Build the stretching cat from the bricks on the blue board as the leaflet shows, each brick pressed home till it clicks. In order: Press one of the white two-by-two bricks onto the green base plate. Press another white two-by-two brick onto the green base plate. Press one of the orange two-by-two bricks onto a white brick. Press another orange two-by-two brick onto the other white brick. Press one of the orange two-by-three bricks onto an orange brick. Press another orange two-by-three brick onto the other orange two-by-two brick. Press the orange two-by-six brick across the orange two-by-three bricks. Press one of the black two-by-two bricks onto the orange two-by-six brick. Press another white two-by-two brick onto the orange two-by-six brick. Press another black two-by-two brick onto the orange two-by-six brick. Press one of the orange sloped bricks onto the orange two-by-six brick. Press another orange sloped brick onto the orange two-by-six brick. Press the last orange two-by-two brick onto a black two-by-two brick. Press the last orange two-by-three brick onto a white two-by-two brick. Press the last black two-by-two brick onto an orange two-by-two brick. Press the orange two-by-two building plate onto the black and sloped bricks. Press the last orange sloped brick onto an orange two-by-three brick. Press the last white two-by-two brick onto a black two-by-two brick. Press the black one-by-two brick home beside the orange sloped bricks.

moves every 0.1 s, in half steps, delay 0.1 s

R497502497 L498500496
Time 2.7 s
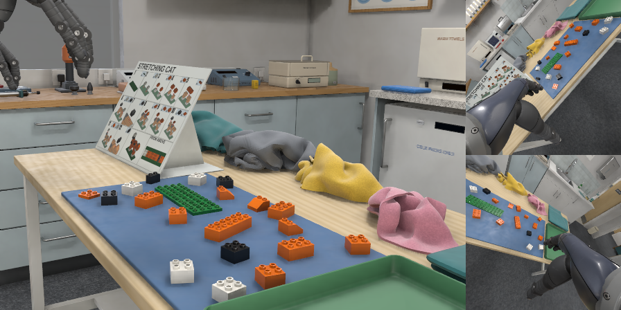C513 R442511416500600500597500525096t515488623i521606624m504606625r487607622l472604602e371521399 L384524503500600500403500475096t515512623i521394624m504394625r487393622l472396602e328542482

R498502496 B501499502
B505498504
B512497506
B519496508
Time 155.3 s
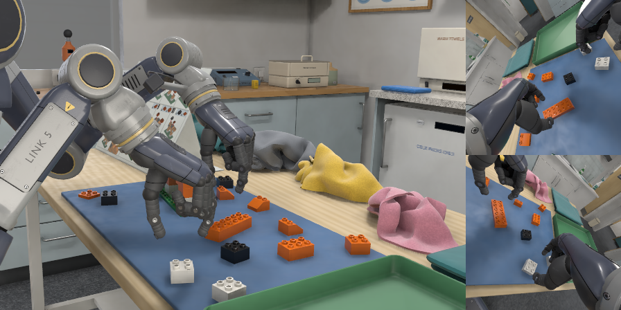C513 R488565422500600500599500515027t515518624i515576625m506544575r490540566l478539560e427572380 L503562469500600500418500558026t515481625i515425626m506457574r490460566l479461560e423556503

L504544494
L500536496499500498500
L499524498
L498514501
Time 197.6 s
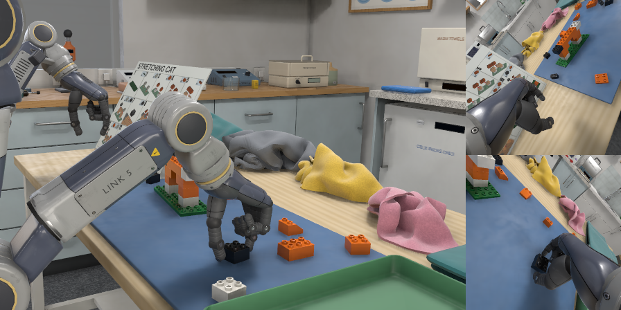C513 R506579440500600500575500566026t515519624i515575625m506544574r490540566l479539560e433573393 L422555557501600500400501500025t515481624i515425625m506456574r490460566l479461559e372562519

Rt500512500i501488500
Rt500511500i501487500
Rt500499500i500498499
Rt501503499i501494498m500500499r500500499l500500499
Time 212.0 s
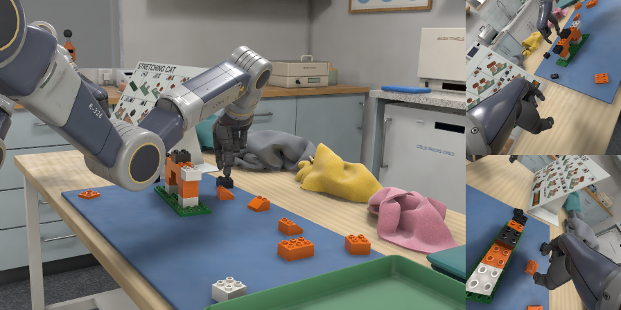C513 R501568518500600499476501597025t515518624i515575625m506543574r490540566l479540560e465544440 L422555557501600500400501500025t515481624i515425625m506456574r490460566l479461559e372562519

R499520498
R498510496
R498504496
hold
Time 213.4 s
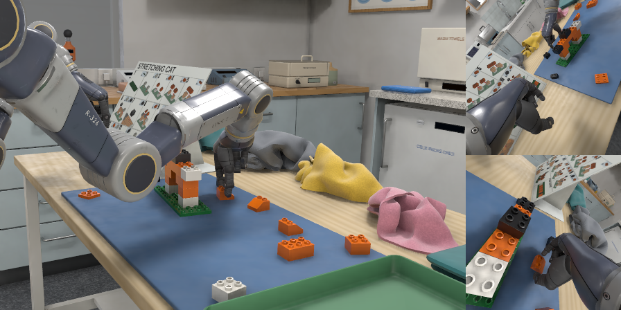C513 R502578518500600500476500597025t515518624i515575625m506543574r490540566l479540560e464547438 L422555557501600500400501500025t515481624i515425625m506456574r490460566l479461559e372562519

hold
R499502498
Rt500504500i500496500
Rt500512500i500488500
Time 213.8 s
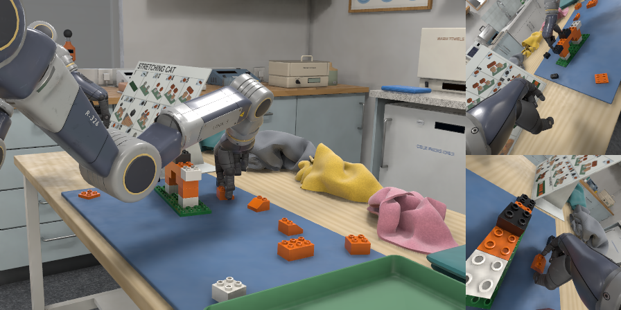C513 R502579519500600500476500597025t515519624i515575625m506543574r490540566l479540560e464547438 L422555557501600500400501500025t515481624i515425625m506456574r490460566l479461559e372562519

Ri500488500
Rt500510500i500488500
Rt501501499i501496498
Rt501506498i501492497m500500498r500500497l500500498
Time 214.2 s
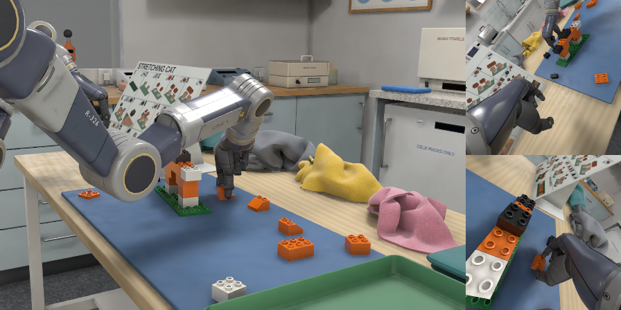C513 R502579519500600500476500597015t514525625i515568627m506543574r490540566l479540560e464547438 L422555557501600500400501500025t515481624i515425625m506456574r490460566l479461559e372562519

Rt501508498i501491497m500500497l501500497
Rt501511498i501491498m500500497r500500497
Rm500500497r500500497l501501498
Rt500510498m500500497r500500497l500500498
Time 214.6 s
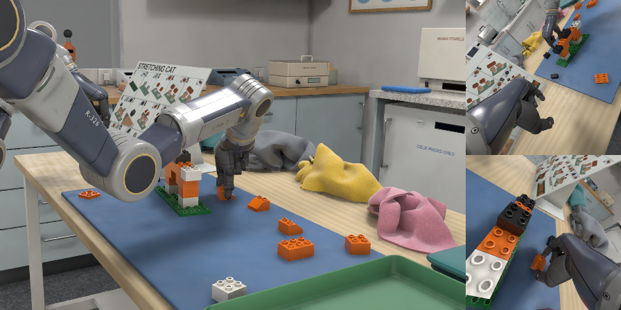C513 R502579519500600500476500597015t515525624i515567626m506543571r490540563l479540557e464547438 L422555557501600500400501500025t515481624i515425625m506456574r490460566l479461559e372562519

hold
R499494498t500509498m500500497r500500497l500500498
R498480496
R498464496t501509498m500500497r500501497l500501498e499490512
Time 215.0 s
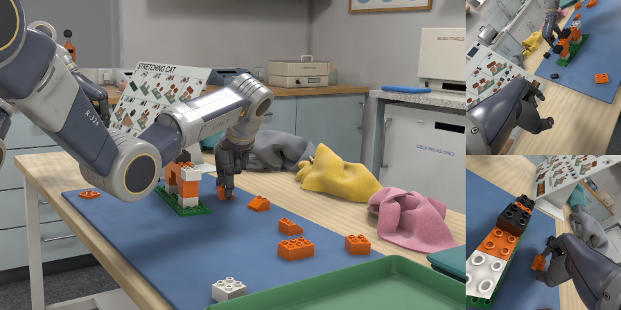C513 R502578519500600500476500597015t514525624i515567626m506543567r490540559l479540554e464547438 L422555557501600500400501500025t515481624i515425625m506456574r490460566l479461559e372562519

R501446497
R501430497m500501498l500501498
R498418496
R497414497500502500500m500501498r500501499
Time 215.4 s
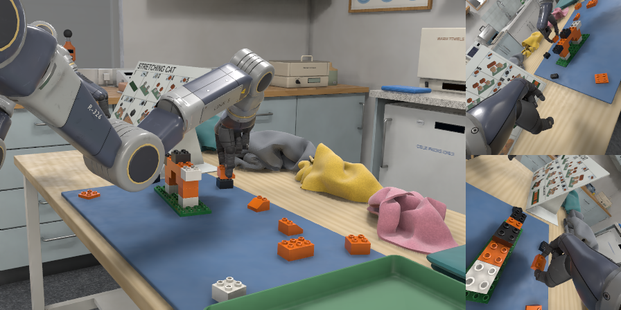C513 R502568519500600500476500597015t515525624i515567626m506544564r490541557l479541552e464544441 L422555557501600500400501500025t515481624i515425625m506456574r490460566l479461559e372562519

R490428493500510500500
R486450489500518500500
R487474486500524500500r499501499l500501499
R487488486501530502500
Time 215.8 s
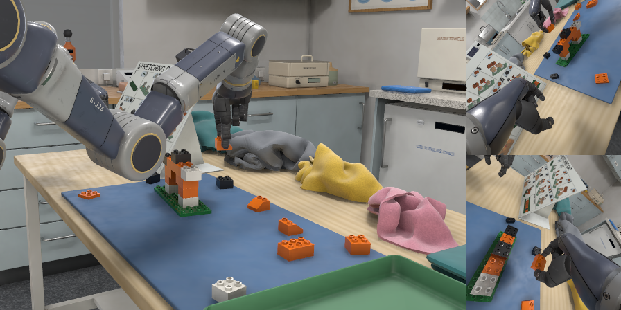C513 R500552518500600500483500599016t515525624i515567626m506545563r490542556l478541552e465541443 L422555557501600500400501500025t515481624i515425625m506456574r490460566l479461559e372562519

R487494486501532502500
R487496486500534500500
R485496487500534500500
R485496485500532500500
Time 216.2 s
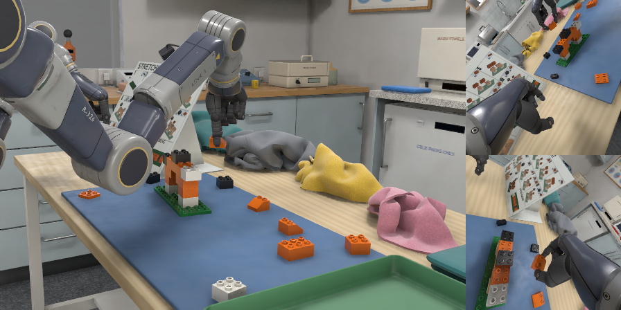C513 R497550515500600501511499599016t515525624i515567626m506545563r490543556l478542551e460546441 L422555557501600500400501500025t515481624i515425625m506456574r490460566l479461559e372562519

R485498485500532500500
R484500483500532500500
R485500485500532500500
R485500487500532500500
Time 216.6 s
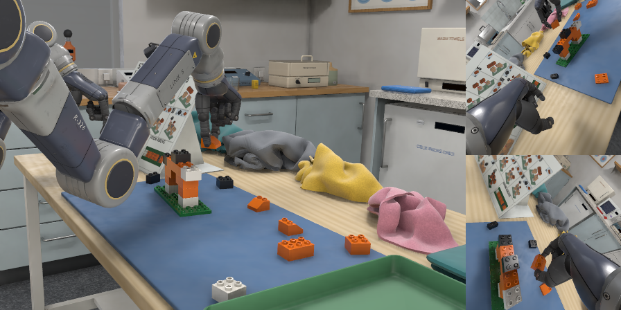C513 R494550512500600501536499593016t515525624i515567626m506545563r490543556l478542551e455550439 L422555557501600500400501500025t515481624i515425625m506456574r490460566l479461559e372562519

R484500488500532500500
R485500485498532501500
R484496483498532501500
R482496484499534498500
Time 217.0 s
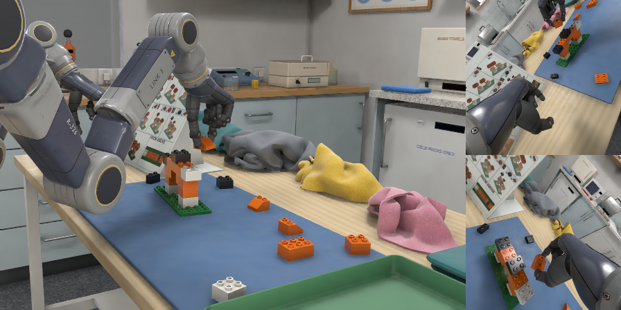C513 R491550509500600501558499581016t515525624i515567626m506545563r490543556l478542551e451553438 L422555557501600500400501500025t515481624i515425625m506456574r490460566l479461559e372562519

R485498485499534498500
R487498486500532500500e477500504
R488500488500532500500
R489502490500532500500
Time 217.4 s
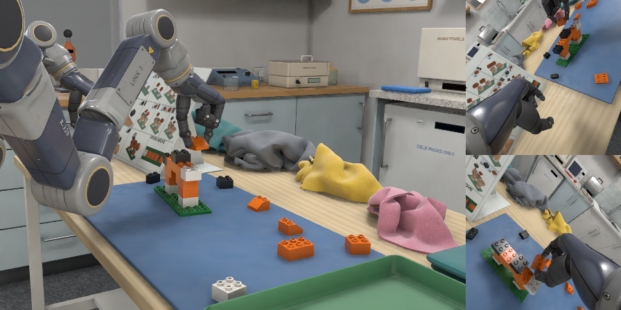C513 R488550507500600501575499566016t515525624i515567626m506545563r490543556l478542551e446554438 L422555557501600500400501500025t515481624i515425625m506456574r490460566l479461559e372562519

R491502489500532500500
R491500489500530500500
R488502488500522500500
R485508487500516500500
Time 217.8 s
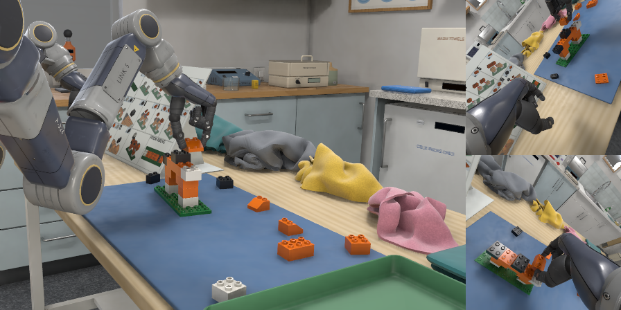C513 R485551505501600501590499544016t515525624i515567626m506545563r490543556l478542551e443554439 L422555557501600500400501500025t515481624i515425625m506456574r490460566l479461559e372562518

R487516486
R491520491
R496516495
R498510496
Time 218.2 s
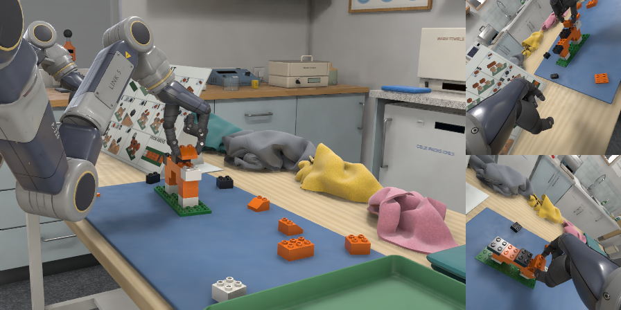C513 R483554503501600501592499539016t515525624i515567626m506545563r490543556l478542551e441556437 L422555557501600500400501500025t515481624i515425625m506456574r490460566l479461559e372562518

R498506496
R498504496
R498502496
hold
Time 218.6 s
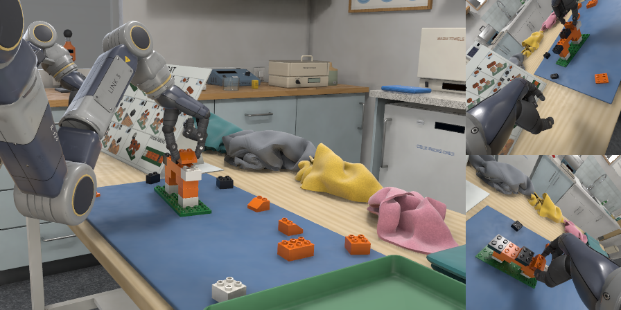C513 R483556503501600501592499539016t515525624i515567626m506545563r490543556l478542551e441557436 L422555557501600500400501500025t515481624i515425625m506456574r490460566l479461559e372562518

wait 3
R499500503498502501500
R496502506499502503500
R496502506
R498502505499500503500
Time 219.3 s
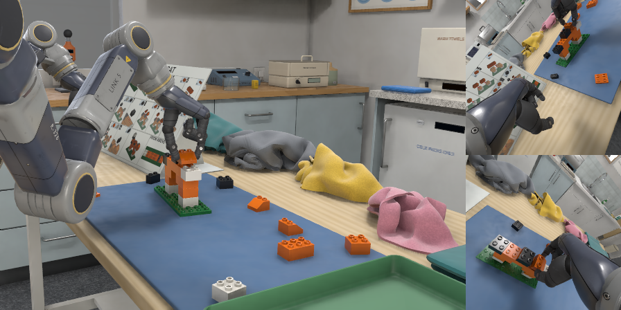C513 R483557504500600500592500539016t515525624i515567626m506545563r490543556l478542551e441556436 L422555557501600500400501500025t515481624i515425625m506456574r490460566l479461559e372562518

hold
hold
hold
R497498499
hold
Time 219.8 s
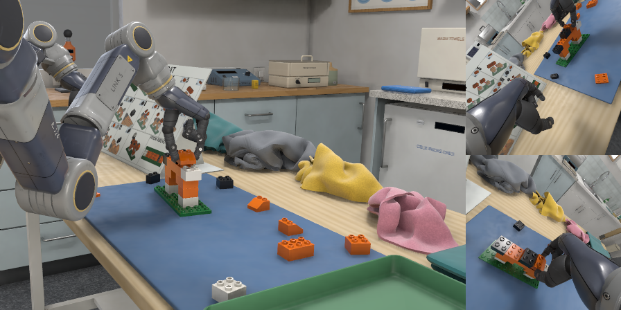C513 R482557505498600500592502539016t515525624i515567626m506545563r490543556l478542551e441556437 L422555557501600500400501500025t515481624i515425625m506456574r490460566l479461559e372562518

R497500499
hold
R500502500
R500504500
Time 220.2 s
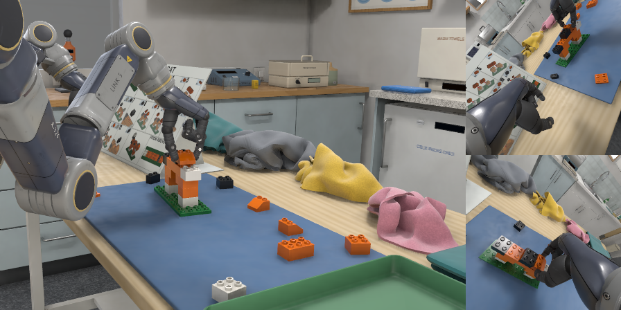C513 R482557505498600500592502538016t515525624i515567626m506545563r490543556l478542551e441555437 L422555557501600500400501500025t515481624i515425625m506456574r490460566l479461559e372562518

R499506498
R499506498
hold
hold
hold
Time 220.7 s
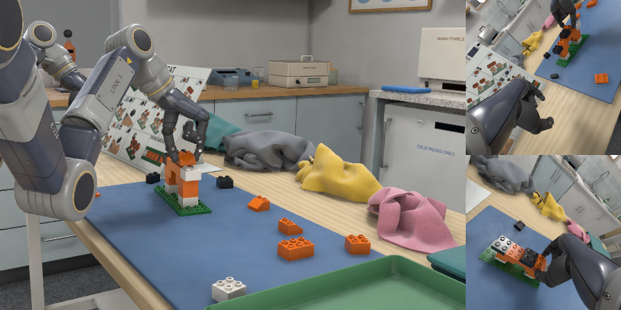C513 R482558505499600500592501538016t514525624i515567626m506545563r490543556l478542551e441556437 L422555557501600500400501500025t515481624i515425625m506456574r490460566l479461559e372562518

R499498498
hold
R499500498
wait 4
R499498498
Rt501507499i501494499
Rt500502500i500498500
Rt500499500i500501500
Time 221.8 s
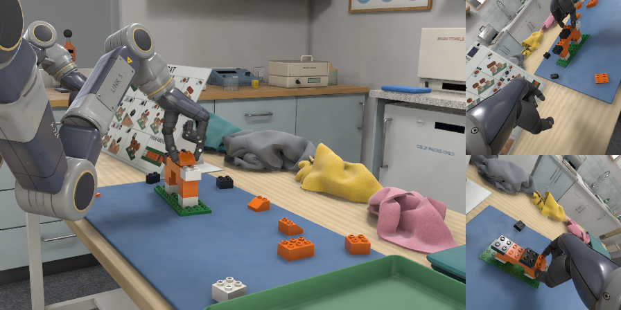C513 R482558505498600500592502539016t514525624i515567626m506545563r490543556l478542551e441556437 L422555557501600500400501500025t515481624i515425625m506456574r490460566l479461559e372562518

Rt500498500i500502500
Rt500497500i500503500
Rt500496500i500505500m500500501
Ri500505500m500499505r500497503l500500503
Rt501499500m500499506r500498506l500499504
Rm500500506r500499505l501497506
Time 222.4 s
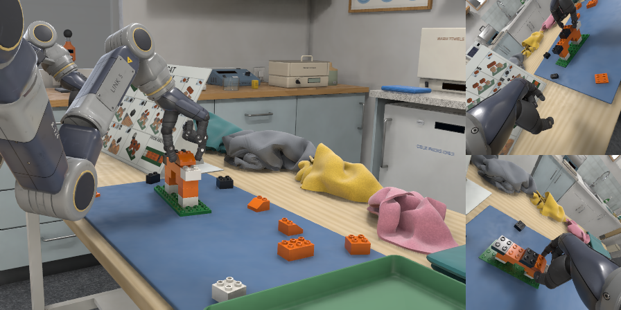C513 R482558505498600500592502539024t514520624i515573626m506544564r490542556l478542551e441556437 L422555557501600500400501500025t515481624i515425625m506456574r490460566l479461559e372562518

Rm500500506r500500503l500499503
Rm500500505r500500502
R501494497r500500502l500500502
R501486497r500500502
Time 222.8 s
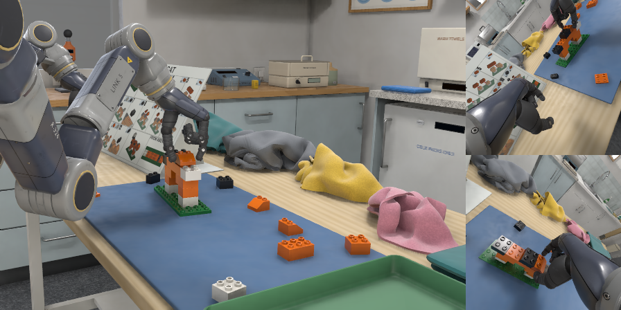C513 R482558505498600500592502539024t515520624i515575626m506544572r490540562l478541556e441556437 L422555557501600500400501500025t515481624i515425625m506456574r490460566l479461559e372562518

R501476497m500500501r500500502
R498470496r500500502
R487476490r500500502l501499501
R477484488501500497500
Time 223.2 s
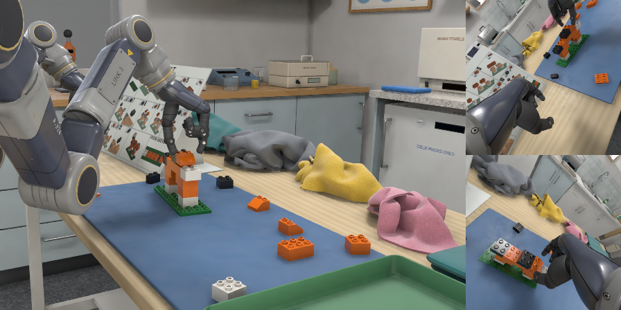C513 R482553505498600500592502539024t515520624i515575626m506543574r490540565l478540558e441554439 L422555557501600500400501500025t515481624i515425625m506456574r490460566l479461559e372562518

R474490490
R476496491
R483502490
R488502492
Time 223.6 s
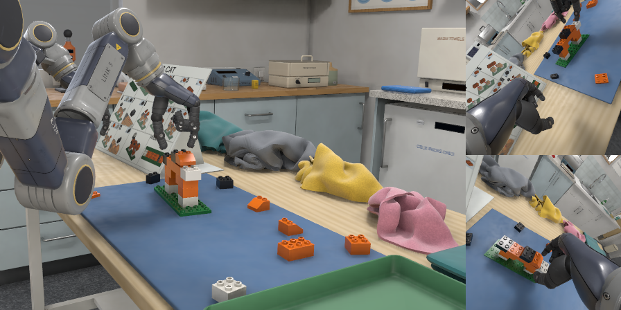C513 R477551503500600500592500538024t515520624i515575626m506543574r490540566l479539559e439554439 L422555557501600500400501500025t515481624i515425625m506456574r490460566l479461559e372562518

hold
hold
hold
R498500496
R497504497
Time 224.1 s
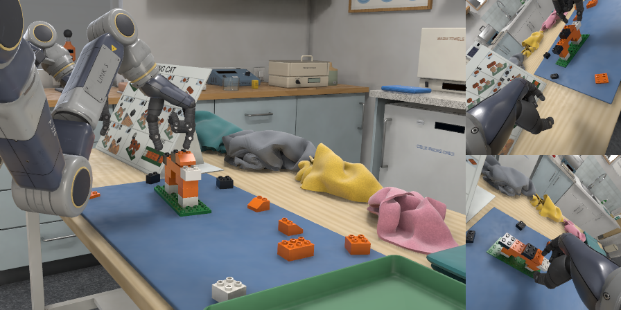C513 R476551503500600500592500539024t515520624i515575626m506543574r490540566l479539559e439555438 L422555557501600500400501500025t515481624i515425625m506456574r490460566l479461559e372562518

R496510495
R497512497
R498512496
R498512496
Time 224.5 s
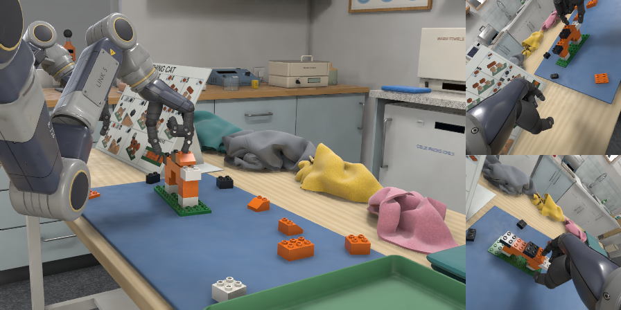C513 R475554503500600500592500539024t515520624i515575626m506543574r490540566l479539559e438556437 L422555557501600500400501500025t515481624i515425625m506456574r490460566l479461559e372562518

R498516496i500499500
R500516496
R500516496
R500516496i500499500
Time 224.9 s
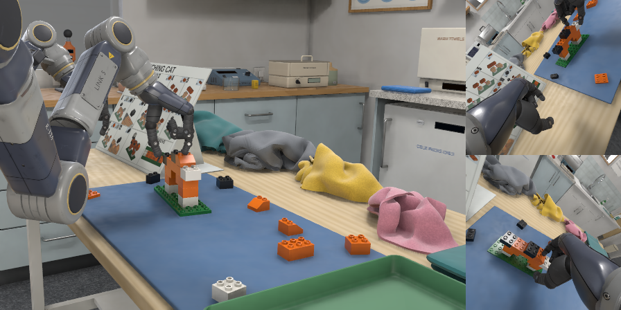C513 R475554503501600501592499539024t515520624i515574626m506543574r490540566l479539559e438557436 L422555557501600500400501500025t515481624i515425625m506456574r490460566l479461559e372562518

R498516496
R498518496
hold
R498520496i501500500
hold
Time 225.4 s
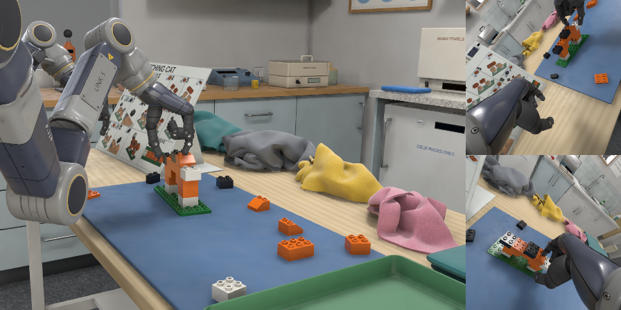C513 R476555503501600502592498538023t515520624i515573625m506543574r490540566l479539559e438557436 L422555557501600500400501500025t515481624i515425625m506456574r490460566l479461559e372562518

R498520495495500504500
hold
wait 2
R498522495i500501501
R499524494
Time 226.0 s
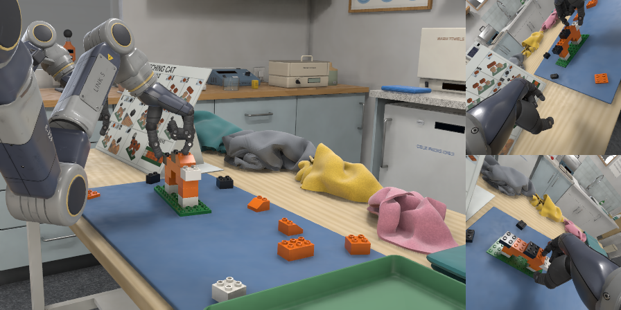C513 R476555503502600502592497538023t515520624i515573624m506544574r490540566l479539559e438557435 L422555557501600500400501500025t515481624i515425625m506456574r490460566l479461559e372562518

Ri501501502
R498524495
R498526495
hold
hold
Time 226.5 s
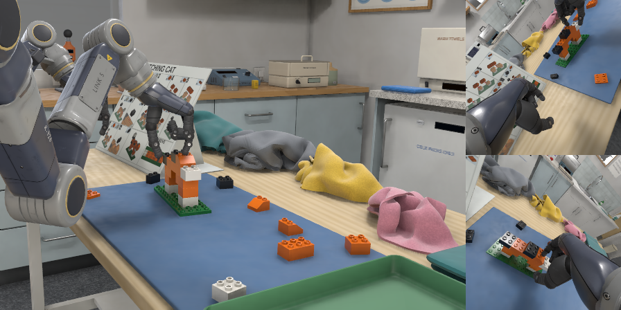C513 R476555502502600503592497538023t515520624i515573625m506544574r490540566l479539559e438558435 L422555557501600500400501500025t515481624i515425625m506456574r490460566l479461559e372562518

Ri500502501
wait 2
R499508494
R501492493
R509482496i500501500
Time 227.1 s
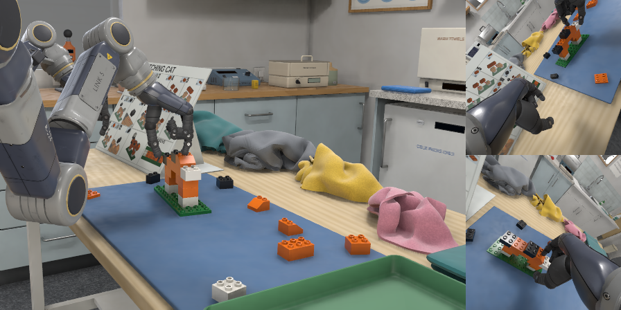C513 R475554502501600501592498538024t515520624i515575626m506544574r490540566l479539559e438557435 L422555557501600500400501500025t515481624i515425625m506456574r490460566l479461559e372562518

R515476495
R515482493500490500500i500499499
R513492494500480500500
R514496496500474500500
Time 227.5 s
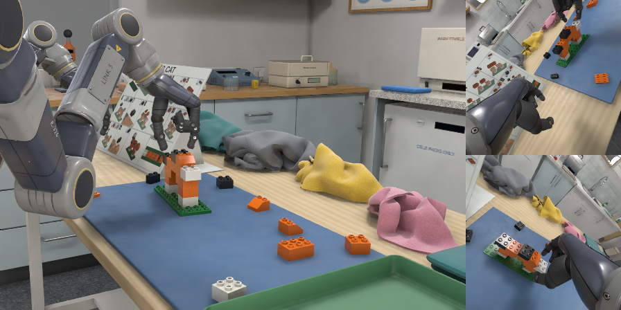C513 R479551502500600500590500543024t515520624i515574626m506544574r490540566l479539559e440555438 L422555557501600500400501500025t515481624i515425625m506456574r490460566l479461559e372562519

R516498497500470500500
R519498498500470500500
R521498497500470500500
R525500497502468499500
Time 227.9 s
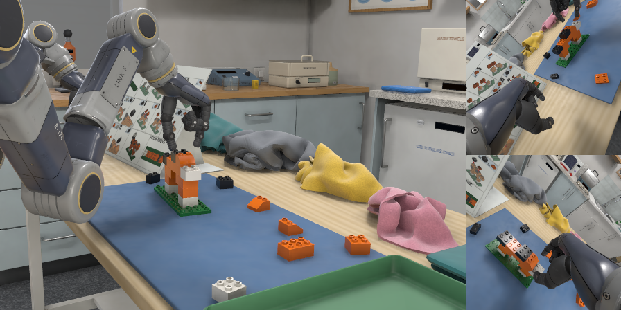C513 R482551502500600499580500560024t515520624i515574625m506544574r490540566l479539559e443556436 L422555557501600500400501500025t515481624i515425625m506456574r490460566l479461559e372562518

R527500497502468499500
R527498497500468500500
R527498497501468502500
R525498497503470501500
